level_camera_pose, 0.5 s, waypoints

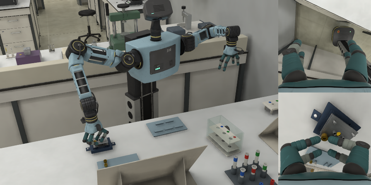R -246 938 1191, 10 99 -9, 67 0 74, 14, tips 19 -15 109, 19 15 109, -19 15 109, -19 -14 109. L 535 777 1733, 0 100 0, -81 0 -59, 112, tips 19 66 131, 19 -66 131, -19 -66 131, -19 66 131. Base. Camera 988, -2 48 88, 100 4 0
R438734548510599491567500574014t500500500i500500500m500500500r500500500 L634694683500600500419500441112t500500500i500500500m500500500r500500500 B500500500

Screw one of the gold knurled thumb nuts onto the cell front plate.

R439734554511599508441500581014m500499500r500501500
